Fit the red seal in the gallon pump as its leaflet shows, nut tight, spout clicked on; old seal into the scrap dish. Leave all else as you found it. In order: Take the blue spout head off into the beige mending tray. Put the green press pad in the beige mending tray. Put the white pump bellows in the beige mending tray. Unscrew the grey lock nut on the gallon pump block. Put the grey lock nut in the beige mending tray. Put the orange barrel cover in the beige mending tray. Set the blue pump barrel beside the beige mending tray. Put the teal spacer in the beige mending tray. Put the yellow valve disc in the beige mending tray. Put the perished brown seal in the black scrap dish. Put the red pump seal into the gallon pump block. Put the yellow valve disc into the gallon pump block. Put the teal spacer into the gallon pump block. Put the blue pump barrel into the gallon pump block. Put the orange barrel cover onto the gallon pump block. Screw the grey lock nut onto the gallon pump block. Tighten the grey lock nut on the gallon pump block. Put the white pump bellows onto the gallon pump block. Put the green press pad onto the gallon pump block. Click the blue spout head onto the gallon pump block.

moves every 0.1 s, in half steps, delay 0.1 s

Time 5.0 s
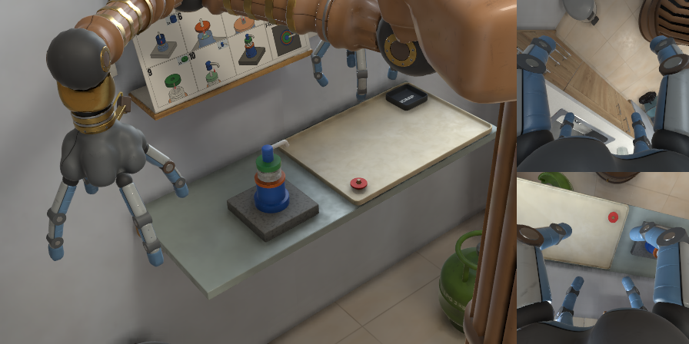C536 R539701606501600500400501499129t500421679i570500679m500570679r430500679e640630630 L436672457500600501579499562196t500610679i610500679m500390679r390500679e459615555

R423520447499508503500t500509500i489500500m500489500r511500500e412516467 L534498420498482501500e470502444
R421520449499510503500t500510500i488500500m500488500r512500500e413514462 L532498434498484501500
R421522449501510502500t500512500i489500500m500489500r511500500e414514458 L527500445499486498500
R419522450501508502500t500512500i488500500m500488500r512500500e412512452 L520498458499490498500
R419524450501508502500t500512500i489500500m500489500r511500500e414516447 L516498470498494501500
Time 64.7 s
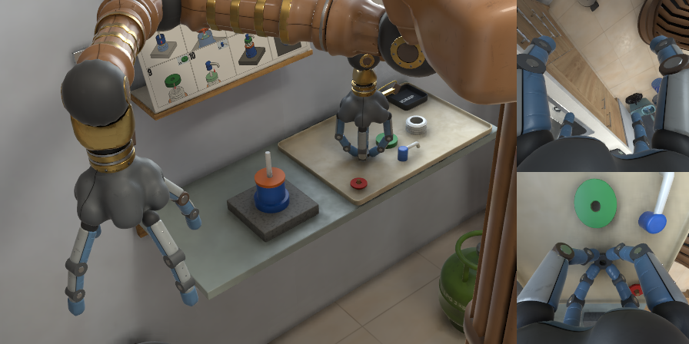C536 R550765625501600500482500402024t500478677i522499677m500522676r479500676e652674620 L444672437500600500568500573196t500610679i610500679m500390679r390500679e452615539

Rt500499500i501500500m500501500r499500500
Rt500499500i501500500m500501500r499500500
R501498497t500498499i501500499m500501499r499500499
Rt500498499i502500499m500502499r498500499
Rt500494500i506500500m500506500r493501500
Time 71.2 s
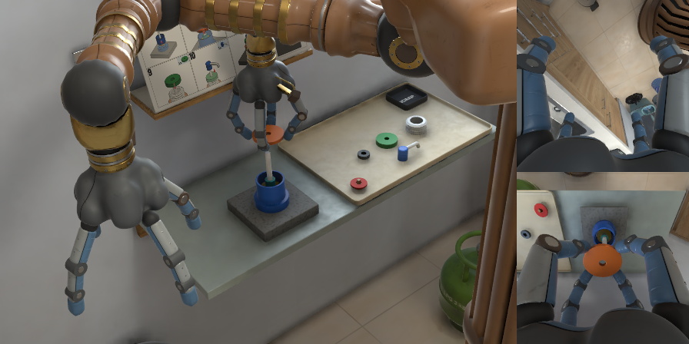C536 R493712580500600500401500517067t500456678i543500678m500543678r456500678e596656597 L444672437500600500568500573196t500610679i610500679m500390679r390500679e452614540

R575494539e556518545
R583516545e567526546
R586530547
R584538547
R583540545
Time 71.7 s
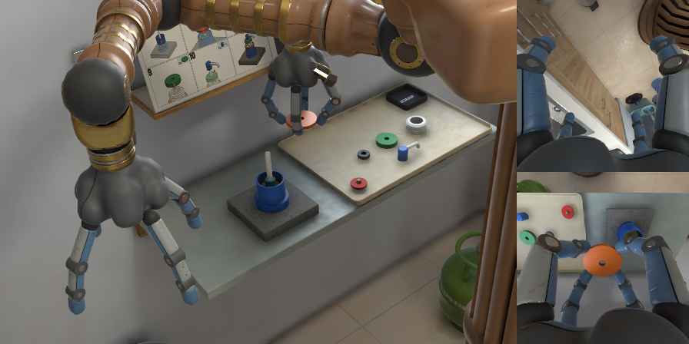C536 R512715591499600500401499517067t500456678i543500678m500543678r456500678e612662608 L444672438500600500568500573196t500610679i610500679m500390679r390500679e452614540

R583540543e573532525
R583540543e574530523
R583540545e575530519
R581540546
R578540547
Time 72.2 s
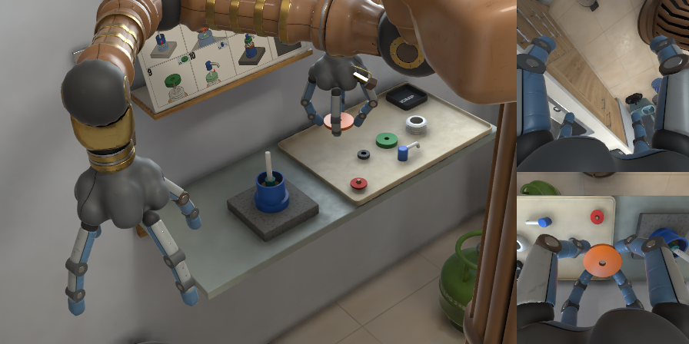C536 R534726605499600500401500517067t500456678i543500678m500543678r456500678e635673615 L444672437500600500568500573196t500610679i610500679m500390679r390500679e452615539

R574538550
R574538555e568516508
R572536561
R567536567
R560534571
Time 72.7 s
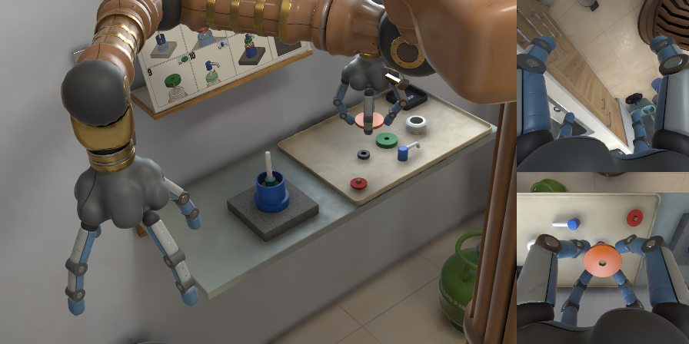C536 R556739623500600499401500517067t500456678i543500678m500543678r456500678e660681618 L444672437500600500568500573196t500610679i610500679m500390679r390500679e452615539

R554532573
R546536567e531498505
R539538557e524498503
R523532535
R510526512
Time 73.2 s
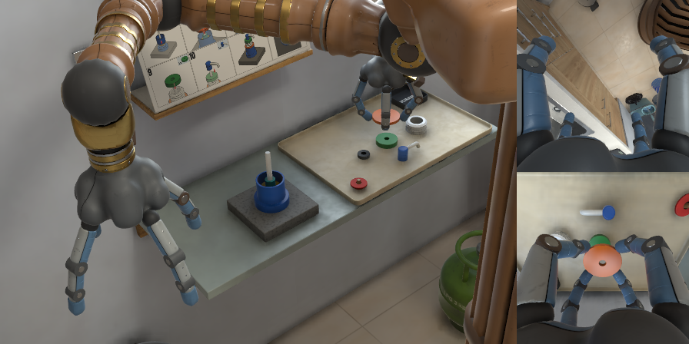C536 R567749640500600499401500517067t500456678i543500678m500543678r456500678e669682618 L444672438500600500568500573196t500610679i610500679m500390679r390500679e452615539

R504516501
hold
hold
hold
R501506497
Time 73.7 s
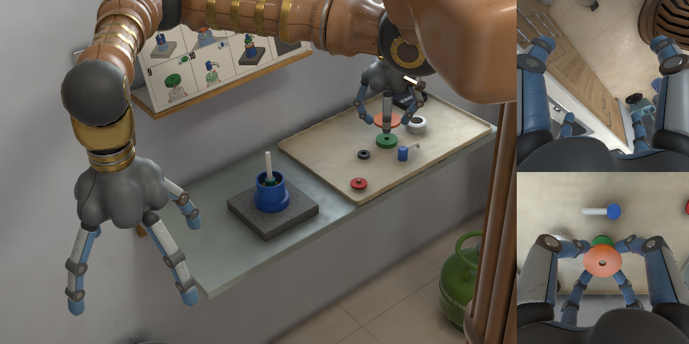C536 R567751640500600499401500517067t500456678i543500678m500543678r456500678e669683617 L444672437500600500568500573196t500610679i610500679m500390679r390500679e452615539

R501514497
R503528497t500506498i490501497m501490496
R504540499
R504538499
R503532497
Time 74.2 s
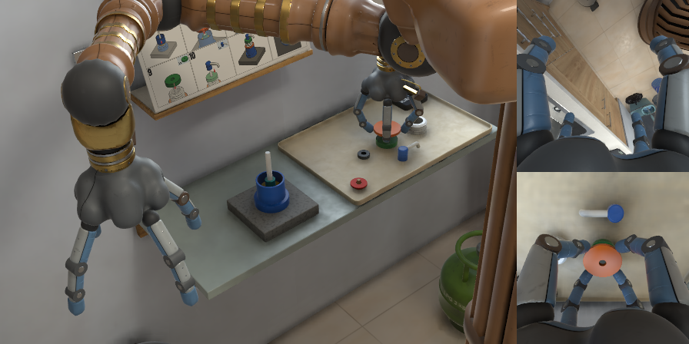C536 R567760640501600499401501517067t500456678i543500678m500543678r457500678e669686615 L444672437500600500568500573196t500610679i610500679m500390679r390500679e452615539

R501522497
R502514499
R504508499
R503504497t500505499i492500498m500492498r508500498
R502502499t500502499i497500499m500497499r503500499
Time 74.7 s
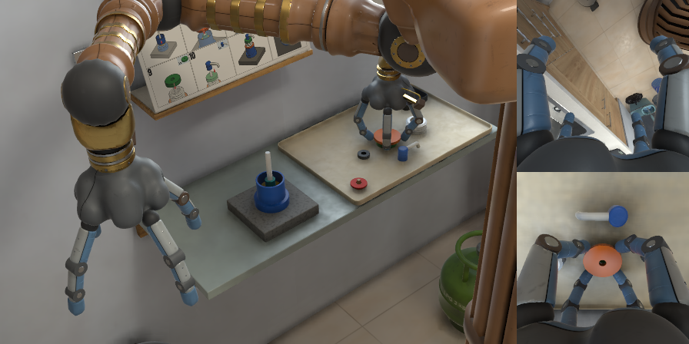C536 R567764640500600499401500517068t500456678i543500678m500543678r456500678e668688614 L444672437500600500568500573196t500610679i610500679m500390679r390500679e452615539

Rt500499500i501500500m500501500r499500500
Rt500499500i501500500m500501500r499500500
Rt500498500i502500500m500502500r498500500
Rt500498500i502500500m500502500r498500500
Rt500494500i506500500m500506500r494500500
Rt500494500i507500500m500507500r494500500
Rr495500500
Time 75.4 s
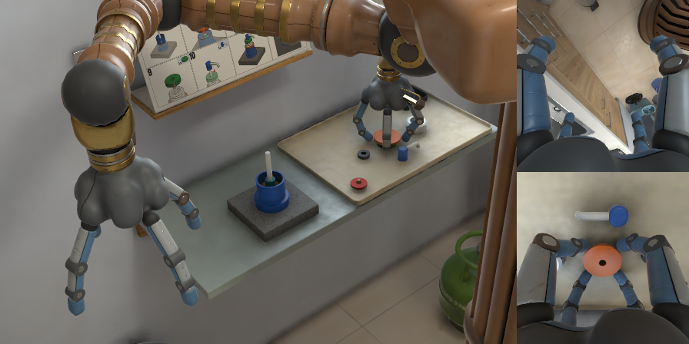C536 R567764640500600499401500517079t500450678i549500679m500548678r451500678e668688613 L444672437500600500568500573196t500610679i610500679m500390679r390500679e452615539

R501496497r497500500
R501486497e496488508
R499472496
R486460488
R470456472
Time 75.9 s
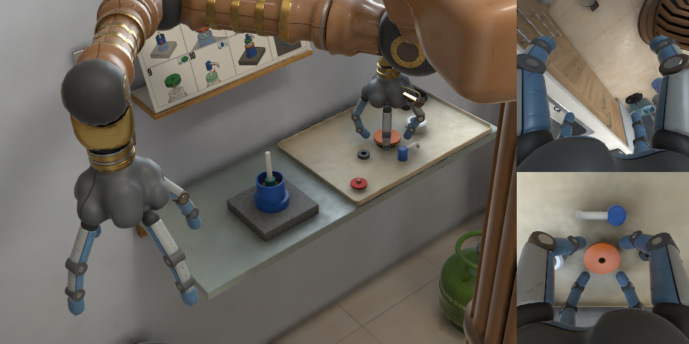C536 R566760639500600500401500517086t500447678i553500679m500552678r447500679e668686615 L444672437500600500568500573196t500610679i610500679m500390679r390500679e452615539

R451454457
R436452449i499500500
R431450446i500501500e431476507
R433450446i500501500e431474507
R435452445i501500500e431476501
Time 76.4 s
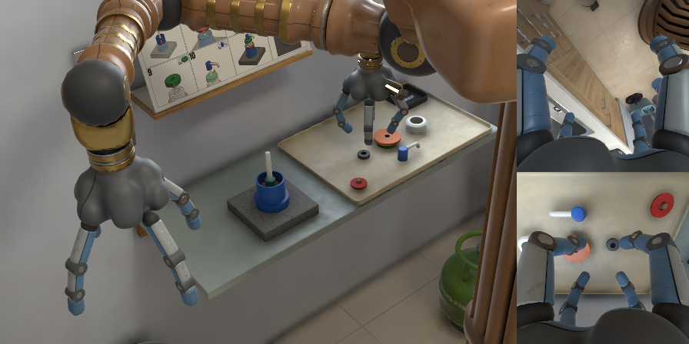C536 R552749628501600500401501517086t500447678i553500679m500552678r447500679e656682616 L444672437500600500568500573196t500610679i610500679m500390679r390500679e452615539

R435452445i500499500
R435452445
R434454443t500499500m500501500
R433452446t500503499i495500499m500496499r505500499
R432454444t500501500i499500500m500499500r501500500e424466486
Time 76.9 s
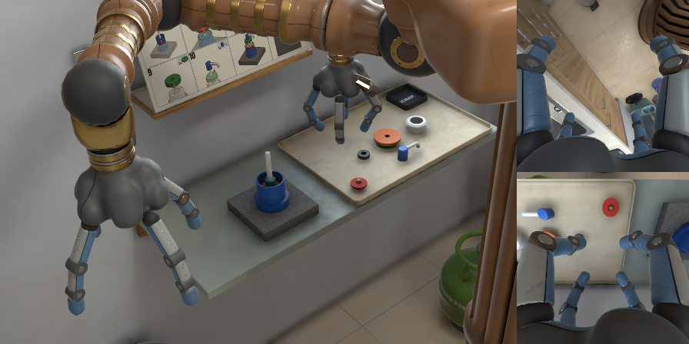C536 R531734611501600499401501517086t500447678i553500679m500553678r447500679e633674614 L444672437500600500568500573196t500610679i610500679m500390679r390500679e452615539

R432456444t500502500i496500499m500497500r503500499
R432456442t500500501i501500501m500501501r499500501
R431462440t500501500i497500500m500498500r503500500
R430470438t500499501i502500501m500501501r499500501
R427476439e420466460
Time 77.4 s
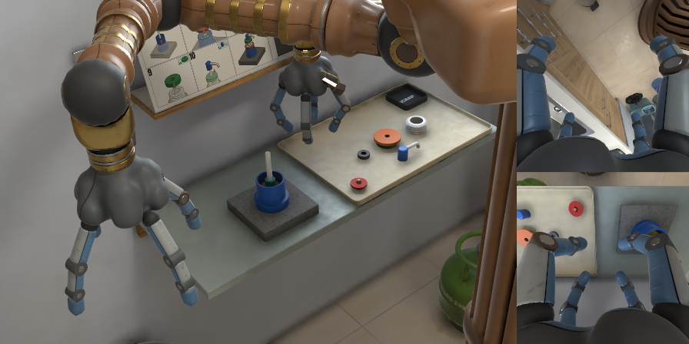C536 R511723595501600499402501517082t500449678i549500679m500550678r450500678e612666606 L444672437500600500568500573196t500610679i610500679m500390679r390500679e452615539

R427484439e421466454
R430492442e424472446
R435498447e433476446
R455500462
R476504478
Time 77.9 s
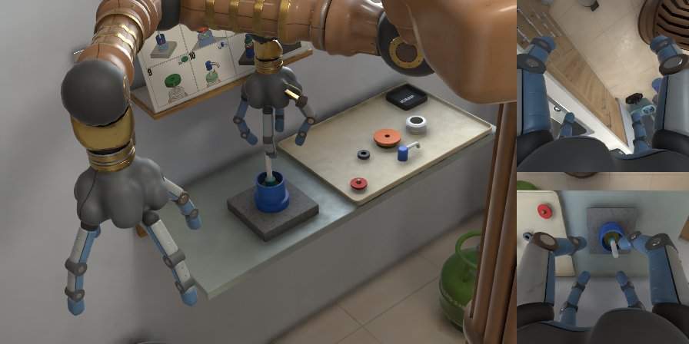C536 R492721580501600499401501517084t500448679i551500679m500552679r449500679e594658593 L444672437500600500568500573196t500610679i610500679m500390679r390500679e452614540

R493502492
hold
hold
hold
R501510497
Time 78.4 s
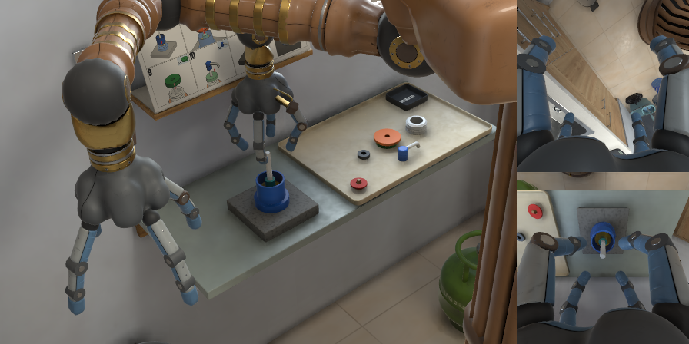C536 R490721578500600499401500517084t500448679i551500679m500552679r449500679e593658592 L444672438500600500568500573196t500610679i610500679m500390679r390500679e452614540

R501524497
R504544499
R504562499
R502574499
R504576499
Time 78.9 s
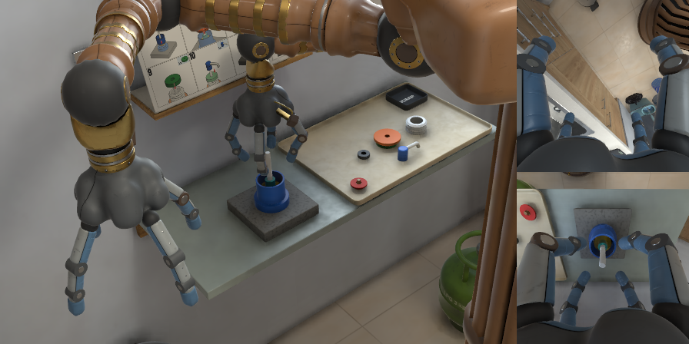C536 R489731578501600499401501517084t500448679i551500679m500552679r449500679e593663590 L444672437500600500568500573196t500610679i610500679m500390679r390500679e452614540

R504562499e495516483
R504546499
R502528499
R503516497t500504500i496500500m500496500r503500500
R504506499t500509500i491500500m500491500r509500500
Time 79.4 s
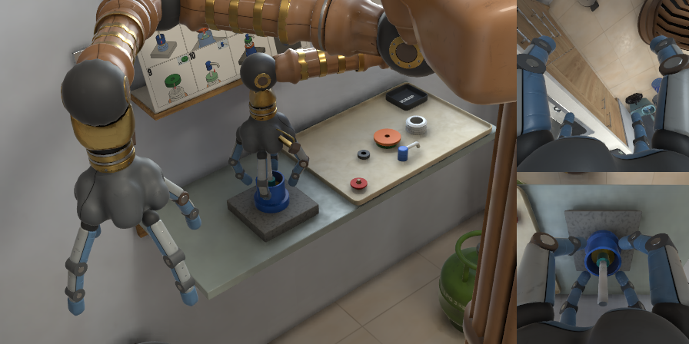C536 R489748578501600499401501517084t500448679i551500679m500551679r449500679e593668586 L444672437500600500568500573196t500610679i610500679m500390679r390500679e452614540

R504502499t500506500i495500500m500495500r505500500
Rt500505498i493500498m500493498r507500498
Rt500503500i497500500m500497500r502500500
Rt500505500i495500500m500495500r504500500
Rt500499500i501500500m500501500
Rt500501499i498500499m500498499r501500499
Rt500506498i492500497m500492497r506500498
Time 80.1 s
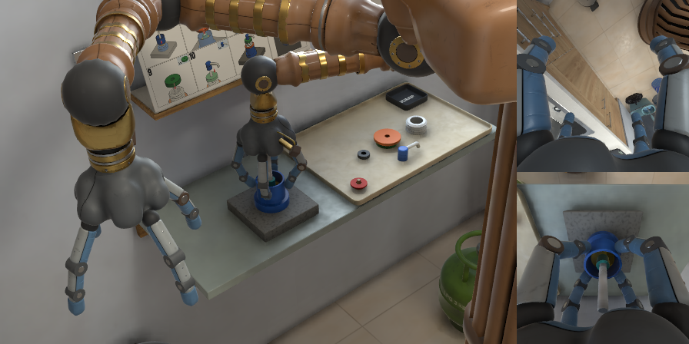C536 R489748578500600499401500517066t500457679i543500679m500543679r458500679e594669586 L444672437500600500568500573196t500610679i610500679m500390679r390500679e452614540

Rt500510497i486500496m500486496r512500496
Rt500511497i485500495m500485495r515500495
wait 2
R503484497t500510496
R503468497
R502444499
